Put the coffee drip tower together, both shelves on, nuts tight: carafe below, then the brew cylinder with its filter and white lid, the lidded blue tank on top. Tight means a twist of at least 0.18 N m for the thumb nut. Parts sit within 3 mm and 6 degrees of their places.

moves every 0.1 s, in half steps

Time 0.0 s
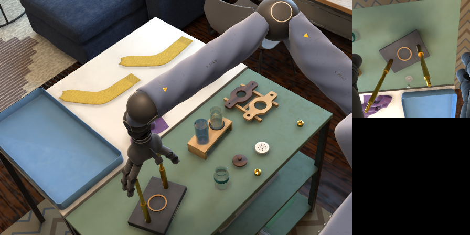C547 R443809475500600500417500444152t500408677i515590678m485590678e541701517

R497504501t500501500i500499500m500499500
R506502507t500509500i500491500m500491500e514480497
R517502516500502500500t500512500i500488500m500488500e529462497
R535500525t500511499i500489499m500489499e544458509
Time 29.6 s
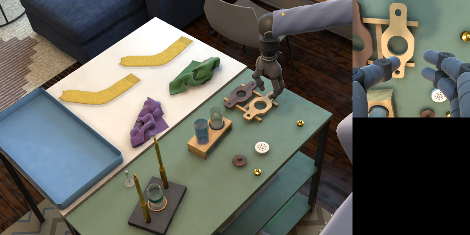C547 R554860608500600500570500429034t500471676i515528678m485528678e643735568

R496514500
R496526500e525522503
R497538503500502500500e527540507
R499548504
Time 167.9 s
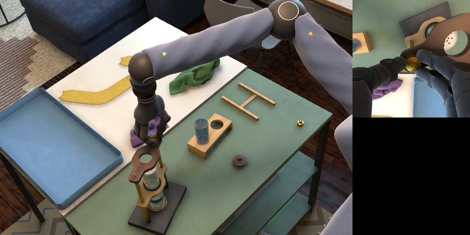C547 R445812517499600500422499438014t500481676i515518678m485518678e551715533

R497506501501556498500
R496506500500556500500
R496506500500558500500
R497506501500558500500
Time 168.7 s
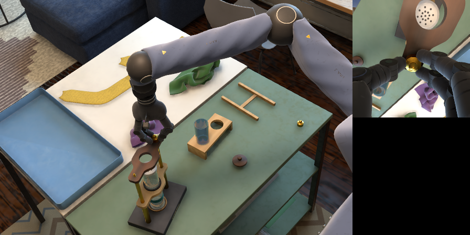C547 R445812517500600500402499519014t500481676i515517678m485518678e550722537

R497504501498556499500
R496504500498556499500
R496506500500552500500
R497506501500530500500
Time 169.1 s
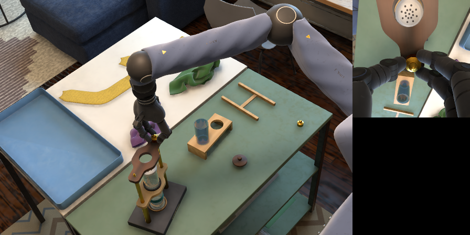C547 R445812516500600500418500557014t500481676i515517678m485518678e550722536

hold
hold
R497504501500500500500
hold
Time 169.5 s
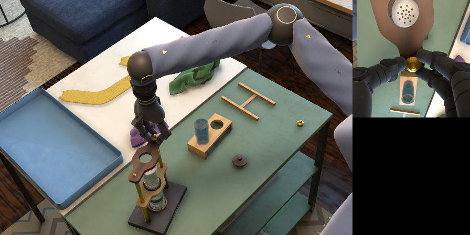C547 R445812516499600500421499561014t500481676i515518678m485518678e550722537

hold
hold
R497504501500500500500
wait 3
Rt500512495m500490496
Rt500505498i500496498m500495498
Rt500499500i500501500m500501500
Rt500498500i500502500m500502500
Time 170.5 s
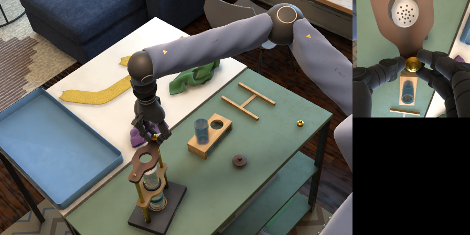C547 R445812516499600500421499561017t500480677i515519678m485520678e550722537

Rt500497500i500503500m500503500
Rt500496500i500504500m500503500
Rt500494500i500507500m500506500
hold
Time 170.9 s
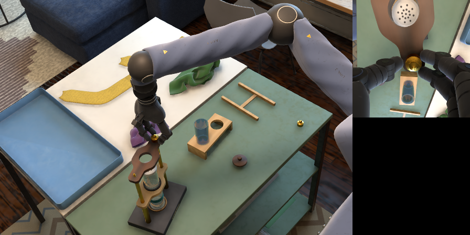C547 R445812516499600500421499561027t500475677i515524678m485524678e550722537

Ri500503500
Rm500501500
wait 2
R496504500501460498500e507466488
R497504503501418498500
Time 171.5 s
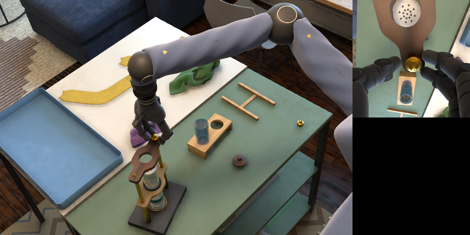C547 R445812516499600500414499551031t500473677i515526678m485526678e550720536

R497502503501404498500e512456486
R499504504500404500500
R497504503498404499500e512462486
R496506505500404500500
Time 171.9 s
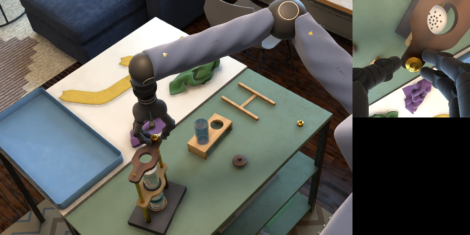C547 R445812517500600500402500482031t500473677i515526678m485526678e551713533

R494504504500402500500
R495504502500400500500e508456480
R495504502500400500500
R497504501501398498500
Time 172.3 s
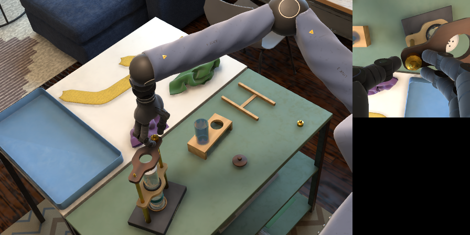C547 R444812517500600500440499420031t500473677i515526678m485526678e551706528

R497504501500398500500e508456475
R493504501500400500500
R493504501500398500500
R493504501500396500500e507452466
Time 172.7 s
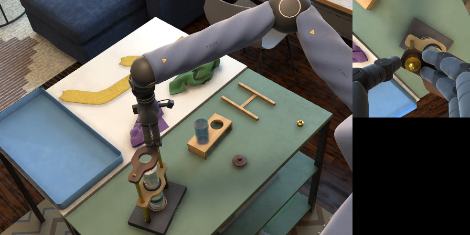C547 R444812517500600500513500401031t500473677i515526678m485526678e550700522

R493504501500396500500
R494504500500394500500
R496504500500394500500m500501500e508450458
R496504500500394500500
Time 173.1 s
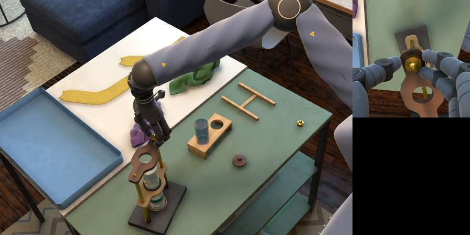C547 R443812517501600500580499440031t500473677i515526678m485525678e549692514

R494504498499394502500
R496504499499394502500
R498504499500394500500e507450451
R496502499500394500500
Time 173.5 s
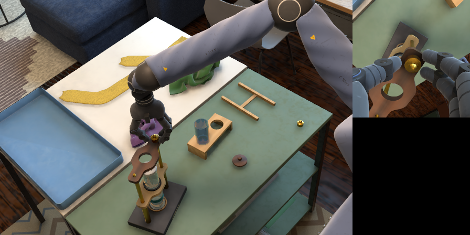C547 R443812517501600500599499515031t500473677i515526678m485526678e547684505

R497502497500396500500
R499504497499396502500
R503504497498394499500
R504506495498392499500t500503499e502462441
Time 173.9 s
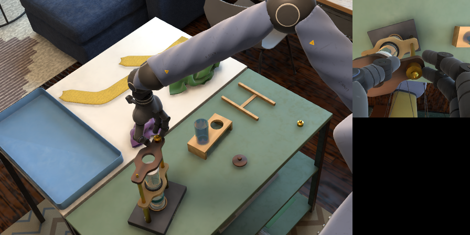C547 R443812516500600501559500581034t500471677i515526678m485528678e546678495

R504508495500392500500m500498500
R505508498500396500500t500502500m500499500
R506508502499406497500t500502500e504478467
R505508504499440497500e509484484
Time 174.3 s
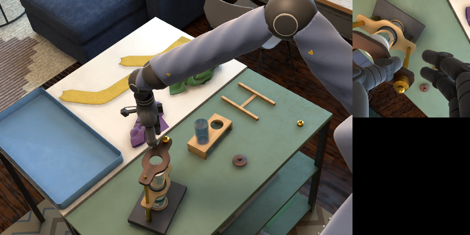C547 R444812515500600500487500599029t500475676i515526678m485526678e543675486

R502508505500476500500
Rt500497501
hold
Rt500495502
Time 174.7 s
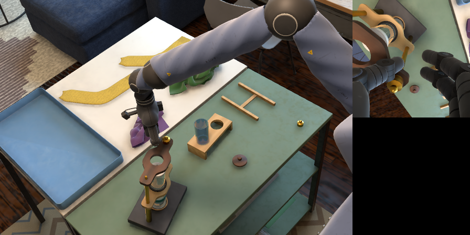C547 R444812516500600500476500597027t500477675i515526678m485526678e544675485

R499506502t500494502
R497506503t500493502e513492505
R497508503t500492502e513494512
R497508503t500491502e512494509
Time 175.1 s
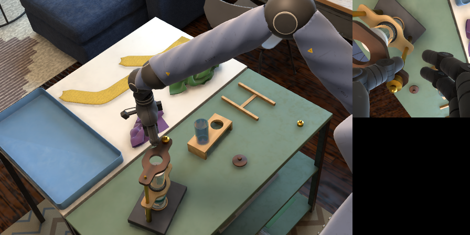C547 R443812517499600500476500597028t500476676i515526678m485526678e544676488

R495508502t500491502e510494506
R495510502t500491502e510496506
R495510502t500491502e510496506
R495508502t500491502e510496506
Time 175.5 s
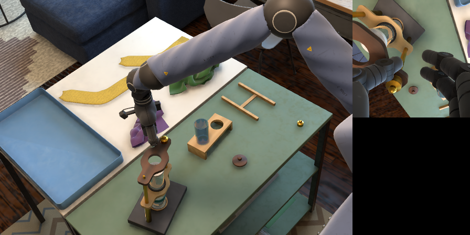C547 R442812517500600500476500597029t500475676i515526678m485526678e544678491

R496508500t500490502e510494506
R496508500e510494506
R496508500e510496508
R496508500t500490503e510496508
